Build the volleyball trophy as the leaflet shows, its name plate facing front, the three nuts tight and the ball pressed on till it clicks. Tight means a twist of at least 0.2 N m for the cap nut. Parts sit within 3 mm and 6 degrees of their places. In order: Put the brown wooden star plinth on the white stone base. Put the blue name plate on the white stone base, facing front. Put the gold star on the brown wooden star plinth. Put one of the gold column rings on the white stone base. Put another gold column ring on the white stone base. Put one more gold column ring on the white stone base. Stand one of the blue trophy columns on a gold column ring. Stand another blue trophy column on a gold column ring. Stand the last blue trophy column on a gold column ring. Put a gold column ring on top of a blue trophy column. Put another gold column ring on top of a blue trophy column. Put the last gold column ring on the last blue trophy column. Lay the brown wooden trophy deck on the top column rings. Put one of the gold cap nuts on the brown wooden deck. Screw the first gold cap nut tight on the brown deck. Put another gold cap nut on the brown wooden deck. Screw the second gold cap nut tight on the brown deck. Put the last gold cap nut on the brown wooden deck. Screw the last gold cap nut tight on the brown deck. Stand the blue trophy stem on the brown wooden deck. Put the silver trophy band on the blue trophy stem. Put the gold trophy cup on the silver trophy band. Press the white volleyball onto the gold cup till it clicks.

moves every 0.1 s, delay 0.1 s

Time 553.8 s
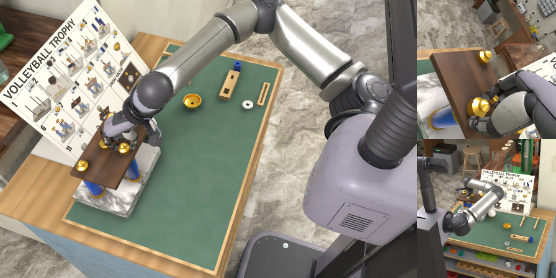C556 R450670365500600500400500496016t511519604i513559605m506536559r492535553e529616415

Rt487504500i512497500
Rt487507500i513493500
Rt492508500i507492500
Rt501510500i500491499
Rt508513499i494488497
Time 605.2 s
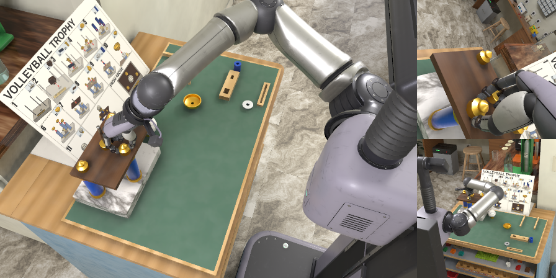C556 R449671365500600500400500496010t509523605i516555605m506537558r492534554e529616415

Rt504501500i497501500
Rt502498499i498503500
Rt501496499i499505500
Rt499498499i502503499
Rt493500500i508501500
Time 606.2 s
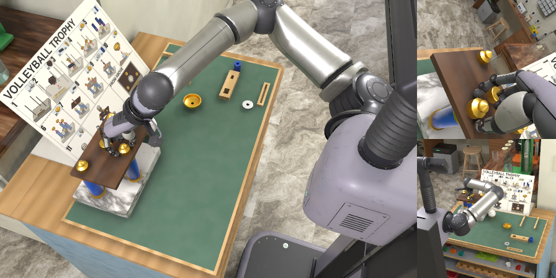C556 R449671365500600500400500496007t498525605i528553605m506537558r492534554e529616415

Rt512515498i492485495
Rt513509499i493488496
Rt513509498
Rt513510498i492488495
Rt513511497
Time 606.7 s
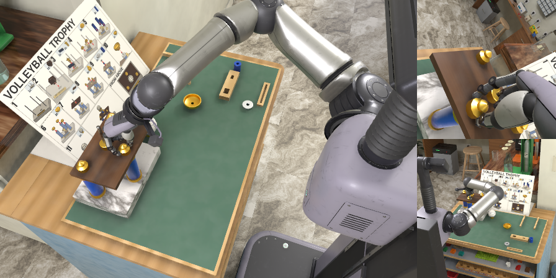C556 R449671365500600500400500496004t502527605i525551606m506537558r492534554e529616415

Rt513512496i492488494
Rt513513495
Rt513515495i495486494
Ri497485495
hold
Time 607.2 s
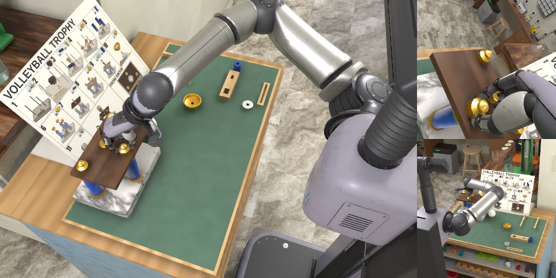C556 R449671365500600500400500496010t510524605i516555605m506537558r492534554e529616415

Rt503498500i497502500
Rt502495500i498505500
Rt501495500i500505500
Rt496498500i506503500
Rt489502500i512498500
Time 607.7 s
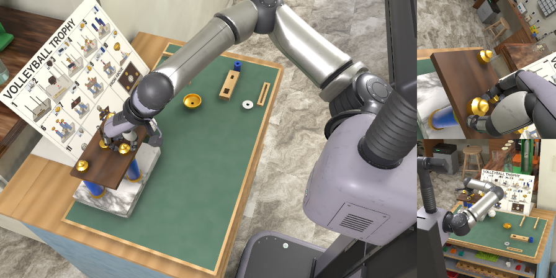C556 R450671365500600500400500496017t513519605i512560605m506537558r492534554e529616415

Rt485506500i514494500
Rt488508499i510492499
Rt497510499i503491499
Rt507513499i496488498
Rt512515498i492486496
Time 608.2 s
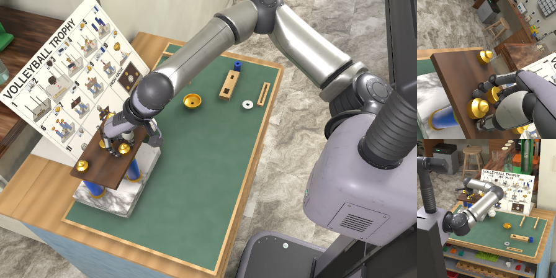C556 R449671365500600500400500496004t499528605i527552605m506537558r492534554e529616415

Rt513510499
Rt513509499i493489496
Rt513510498i493489495
Rt513511497i493488495
Rt513513496i493488495
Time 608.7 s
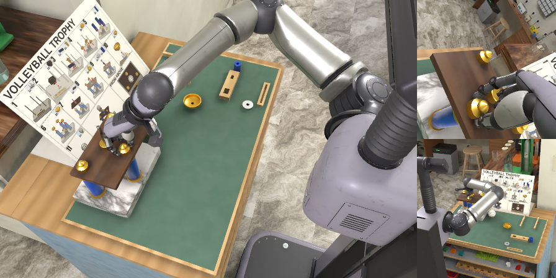C556 R449671365500600500400500496006t503526605i524552606m506537558r492534554e529616415

Rt512514495i493487494
Rt511515494
Rt510516494i496485494
Ri499485495
Rt502500499i497501500
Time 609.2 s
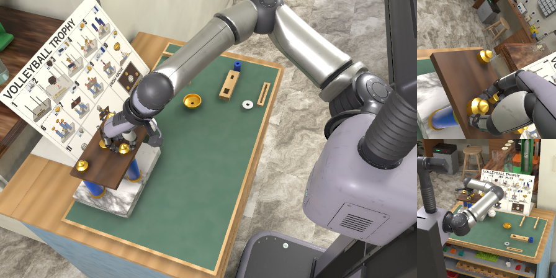C556 R449671365500600500400500496011t513523605i514555605m506537558r492534554e529616415

Rt500497499i498504500
Rt500496500i499505500
Rt497498500i503503500
Rt491500500i509500500
Rt486505500i514496500
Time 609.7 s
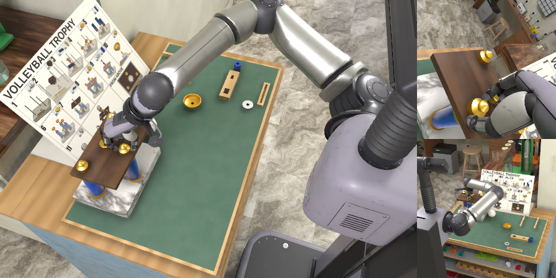C556 R449671365500600500400500496017t512519604i514560605m506537558r492534554e529616415

Rt486507500i513493500
Rt493509500i507492500
Rt503511499i498489498
Rt510515498i492486496
Rt512514498i492486495
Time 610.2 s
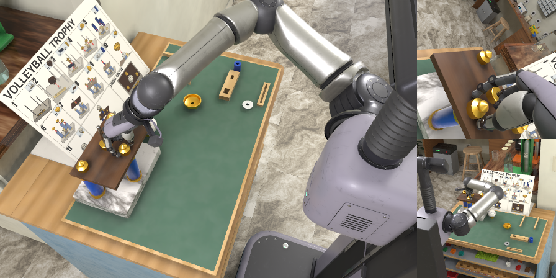C556 R449671365500600500400500496002t500529604i527550605m506537558r492534554e529616415

Rt513509499i493489496
hold
Rt513509498i493489495
Rt513511497
Ri494488495
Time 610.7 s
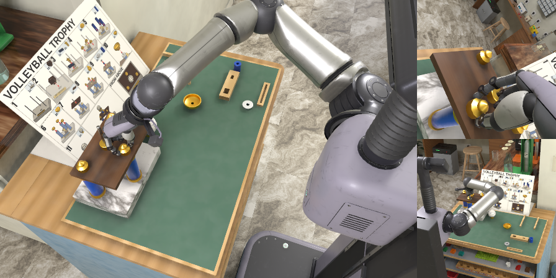C556 R449671365500600500400500496005t503526605i524552605m506537558r492534554e529616415

Rt512513496i494488495
Rt512514496i494487495
Ri495487495
Rt510515495
Rt501498499i499503499
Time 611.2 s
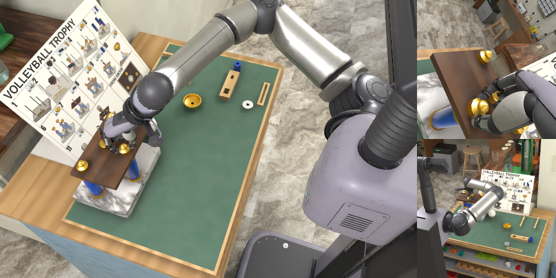C556 R449671365500600500400500496010t509523605i517554605m506537558r492534554e529616415

Rt500496500i501506500
Rt498497500i502505500
Rt494499500i505501500
Rt491503500i509497500
Rt490506500i510494500
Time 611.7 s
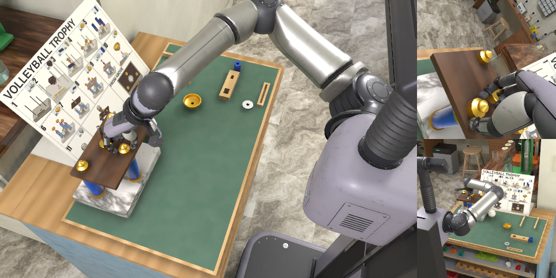C556 R449671365500600500400500496016t507520605i519559605m506537558r492534554e529616415

Rt493507500i506494500
Rt501510499i500491499
Rt509513499i494487497
Rt512515498i491485496
Rt514509499i493489496
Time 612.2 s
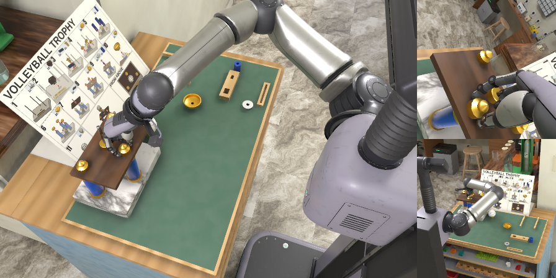C556 R449671365500600500400500496002t500529605i527550605m506537558r492534554e529616415

hold
hold
Ri494489496
hold
hold
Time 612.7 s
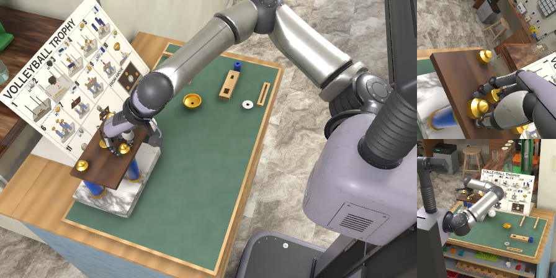C556 R449671365500600500400500496005t502527605i524551606m506537558r492534554e529616415

Rt511511498
hold
hold
Rt508513497i496488495
Rt502505499i499496498
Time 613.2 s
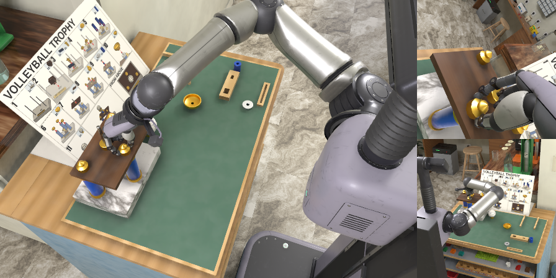C556 R449671365500600500400500496005t502527605i524552605m506537558r492534554e529616415

Rt497498499i502503499
Rt498496500i502504500
Rt502495500i499505500
Rt507494500i494506500
Rt510495500i490505500
Rt501500500i499500500
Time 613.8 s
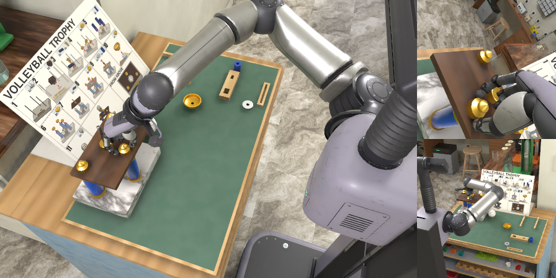C556 R449671365500600500400500496015t507520604i520559605m506537558r492534554e529616415

Rt500501500i499500500m500500501
Rt504499500i495501500m499499504r500500502
hold
Rt505507500i494499500
Rt502506500i498497500
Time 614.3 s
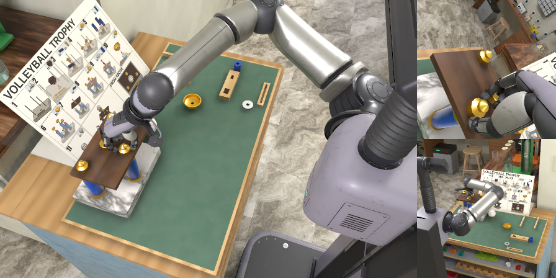C556 R449671365500600500400500496015t511520605i513560605m505536562r492534555e529616415

Rt501503500i499496500
Rt501499499i500495500
Ri500495500
Rt501507498i500497499
Rt501514497i501493498m500500498r500500498
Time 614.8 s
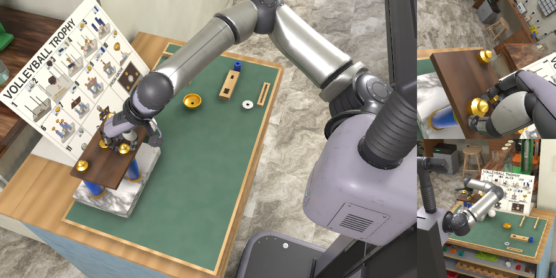C556 R449671365500600500400500496013t512521604i513556605m505536562r492534555e529616415

Rt502519495i502489496m500500497
Rt502517496i502488497r500500497
Rm500500497
Rr500500498
Rm500500497r500500498
Ri501488496r500500498
hold
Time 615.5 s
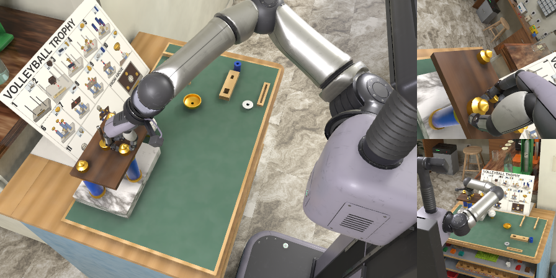C556 R450671365500600500400500496010t512524605i513556605m505536556r492534550e529616415

Rm500500498r500500498
hold
hold
Rm500501498r500501498
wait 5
Rt501513497m500500501r500500501
Rt500499500i500501500
Rt500495500i501505500m500500502r500499502
Rt496497500i504504500m500500502r500499502
Rt490500500i509501500m500500502
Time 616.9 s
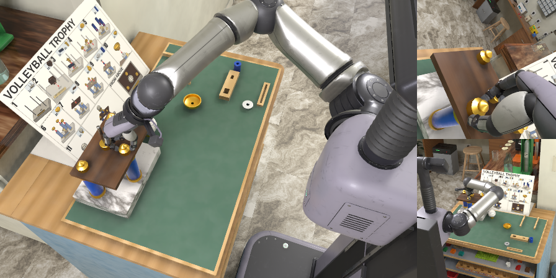C556 R449671365500600500400500496015t512520605i513559605m505537554r492535549e529616415

Rt486505500i512496500m500500502r500500502
Rt488507500i512493500m500500502
Rt496509499i505492499
Rt505512499i497489498m500500501r500500501
Rt511515499i492486496m500500501
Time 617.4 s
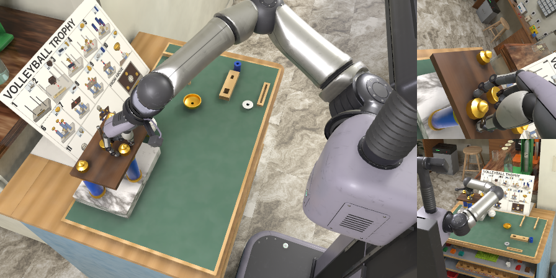C556 R449671365500600500400500496005t498527605i527552605m505537557r492534551e529616415

Rt514509500
Rt513509499i494489496r500500501
Rt513509499
Rt513510497i494489495
Rt514511497i494488495m500500501
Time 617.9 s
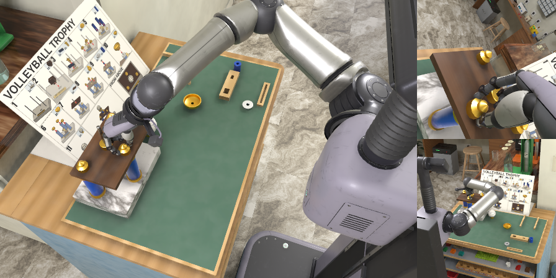C556 R449671365500600500400500496004t501528605i523552605m505537558r492534552e529616415

Rt514512496i494488495
Rt514513496i495487495
Rt513514495i495487495
hold
R501499499t507499500i496502500
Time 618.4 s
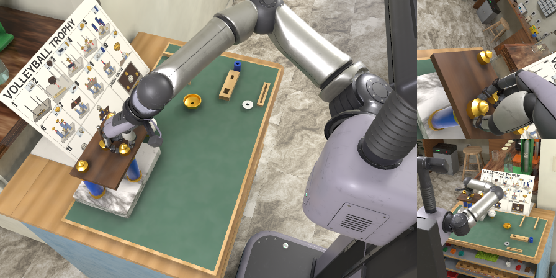C556 R449671365500600500400500496009t506524605i516554605m505537559r492534552e529616415

Rt506497500i498504500
Rt505496500i499506500
Rt500497500i502504500
Rt493500500i507501500
Rt488504500i512496500
